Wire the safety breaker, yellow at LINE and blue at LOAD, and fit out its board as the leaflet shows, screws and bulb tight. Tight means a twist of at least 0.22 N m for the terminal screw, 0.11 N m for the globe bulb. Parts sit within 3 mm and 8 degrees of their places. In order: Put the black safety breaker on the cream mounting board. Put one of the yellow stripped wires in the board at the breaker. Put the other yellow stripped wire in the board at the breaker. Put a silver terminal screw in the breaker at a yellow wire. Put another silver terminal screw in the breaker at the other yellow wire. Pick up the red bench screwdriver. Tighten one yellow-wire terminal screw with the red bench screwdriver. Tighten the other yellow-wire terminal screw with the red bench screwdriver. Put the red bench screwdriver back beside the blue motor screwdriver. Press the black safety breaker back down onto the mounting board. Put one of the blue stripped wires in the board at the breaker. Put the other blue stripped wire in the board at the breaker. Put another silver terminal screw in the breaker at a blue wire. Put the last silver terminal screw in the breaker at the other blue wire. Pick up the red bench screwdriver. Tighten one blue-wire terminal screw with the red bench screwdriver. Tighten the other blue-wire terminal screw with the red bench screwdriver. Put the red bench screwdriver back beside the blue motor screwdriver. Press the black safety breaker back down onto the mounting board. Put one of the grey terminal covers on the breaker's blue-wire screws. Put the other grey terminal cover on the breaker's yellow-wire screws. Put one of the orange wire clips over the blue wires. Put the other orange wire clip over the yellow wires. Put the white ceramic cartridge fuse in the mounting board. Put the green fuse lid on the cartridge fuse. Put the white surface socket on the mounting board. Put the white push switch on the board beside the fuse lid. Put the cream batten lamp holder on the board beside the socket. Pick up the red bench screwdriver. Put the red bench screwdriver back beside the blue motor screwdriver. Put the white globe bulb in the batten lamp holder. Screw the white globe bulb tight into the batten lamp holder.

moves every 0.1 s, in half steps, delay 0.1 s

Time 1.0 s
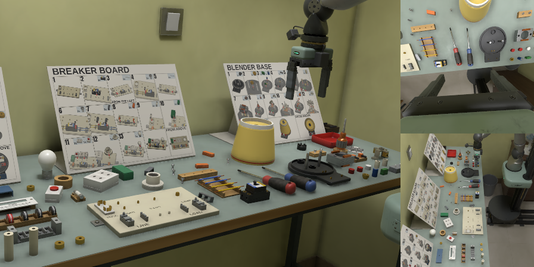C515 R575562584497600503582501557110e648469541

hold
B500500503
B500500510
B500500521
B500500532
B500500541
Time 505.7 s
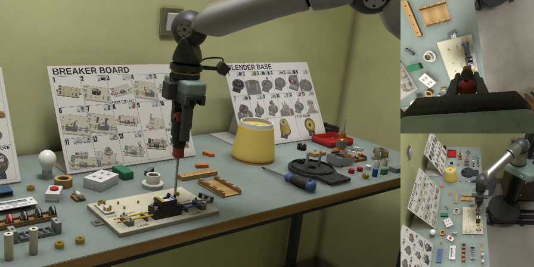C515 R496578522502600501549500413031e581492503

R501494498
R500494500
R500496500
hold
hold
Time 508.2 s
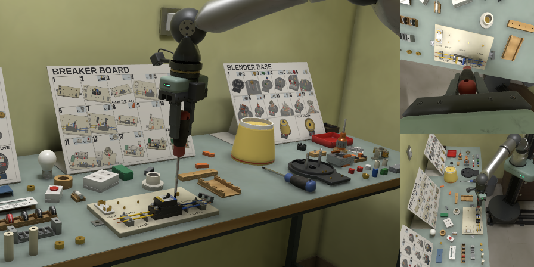C515 R495577521497600502560501580031e581489517

R500500500500412500500
R497500498501412498500
R502500501500410500500
R501500498500410500500
R502500501500412500500
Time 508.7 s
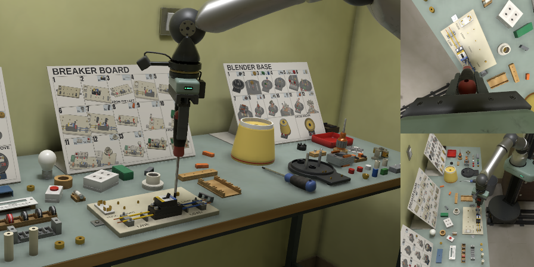C515 R496577521497600499479500598031e581489523

R500500500500412500500
R500500500500412500500
R500498500500412500500
R498498499500410500500
R500500500500410500500
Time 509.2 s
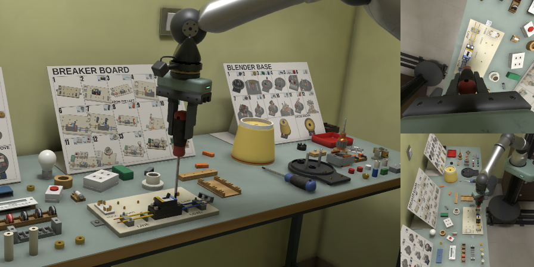C515 R496577521499600497409500541031e581489528

R498500499500412500500
R498498499500412500500
R500498500500412500500
R503500502499428502500
R502500501499464502500
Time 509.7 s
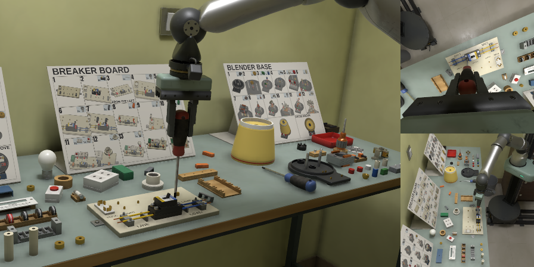C515 R497577521502600498409501459031e581490534

R498498499500490500500
R498500499
hold
hold
hold
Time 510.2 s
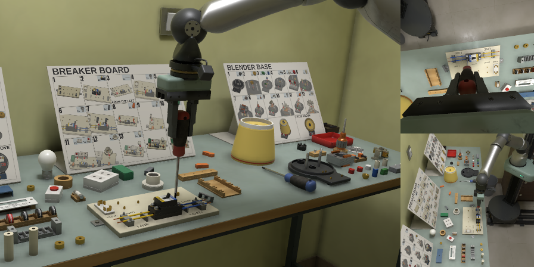C515 R497577521502600498417500444031e581491535

hold
hold
R497498500
hold
R498500499
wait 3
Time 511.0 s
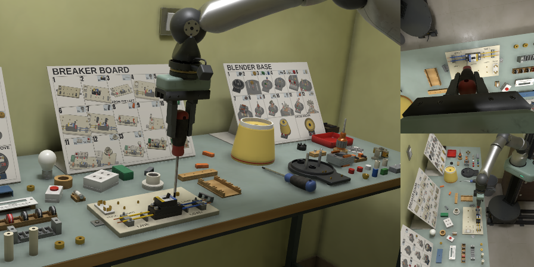C515 R497577521502600498417500444031e581491535

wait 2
R500500500
R500504500
R500506500
R500506500
R500504500
R500506500
hold
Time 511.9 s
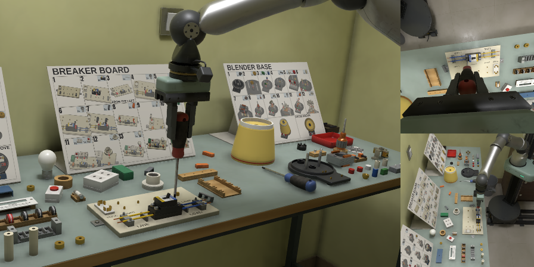C515 R497578521502600498417500444031e581492535

hold
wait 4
R500506500
hold
R500508500
hold
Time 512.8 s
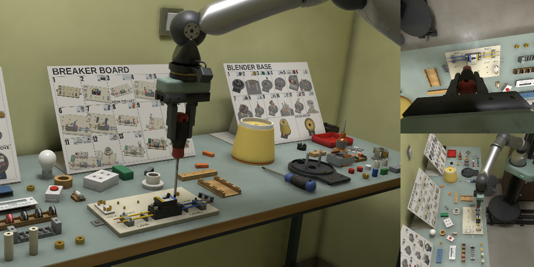C515 R497578521502600498417500444031e581492535

R500510500500510500500
R500510500500534500500
R500508500500552500500
R500508500500556500500
R500510500500556500500
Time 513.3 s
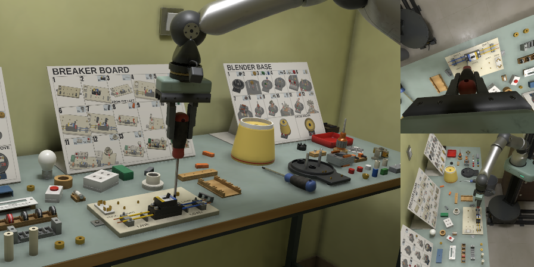C515 R497578521501600497405500469031e581491534

R500510500500558500500
R500510500500558500500
R500510500500558500500
R500510500500558500500
R500510500500558500500
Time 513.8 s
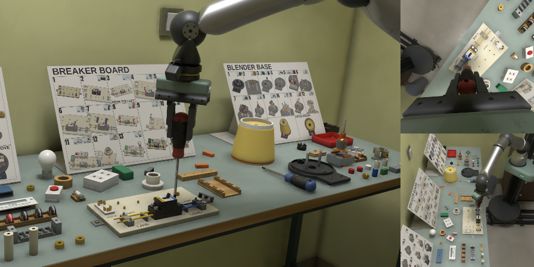C515 R496578521500600497403500522031e581490530

R500508500500558500500
R500508500500558500500
R500510500500558500500
R500510500500558500500
R500508500500558500500
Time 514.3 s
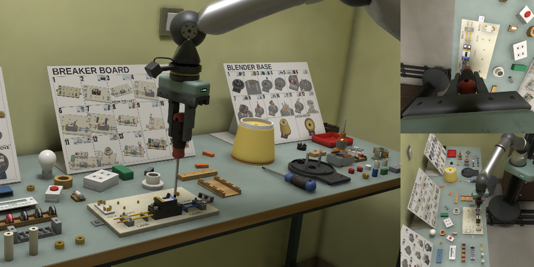C515 R496578521498600498428500570031e581489526

R500508500500556500500
R500510500500558500500
R500510500500558500500
R500510500500558500500
R500510500500558500500
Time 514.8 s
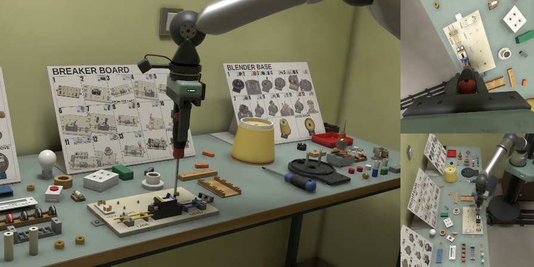C515 R496578521497600499474500597031e581489523

R500510500500558500500
R500510500500558500500
R500510500500558500500
R500510500500556500500
R500510500500558500500
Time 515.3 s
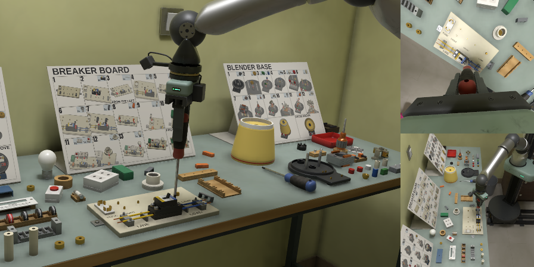C515 R495578521497600500523501597031e581489519

R500510500500558500500
R500510500500558500500
R500510500500558500500
R500510500500558500500
R500510500500558500500
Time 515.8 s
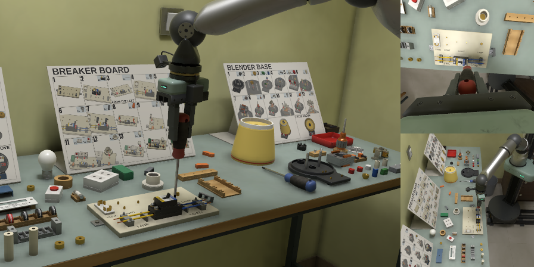C515 R495578521497600502570501571031e581489515

R500510500500558500500
R500510500500558500500
R500510500500556500500
R500510500500558500500
R500508500500558500500
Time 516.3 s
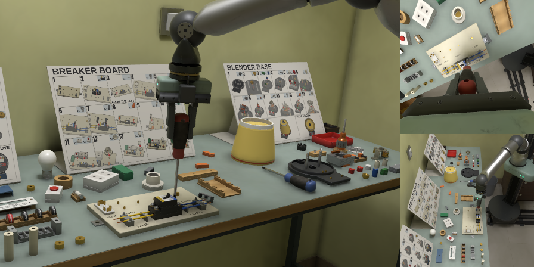C515 R495578522499600503598501520031e581490512

R500510500500558500500
R500510500500558500500
R500510500500558500500
R500510500500558500500
R500510500500558500500
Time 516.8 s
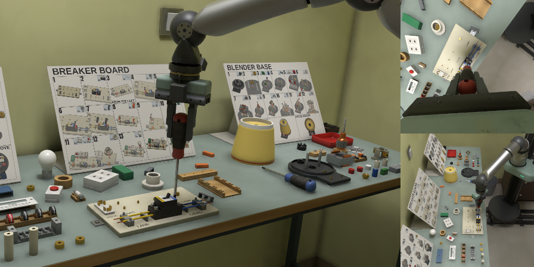C515 R496578522500600503594501466031e580491508

R500510500500558500500
R500510500500558500500
R500510500500556500500
R500510500500556500500
R502504501500546500500
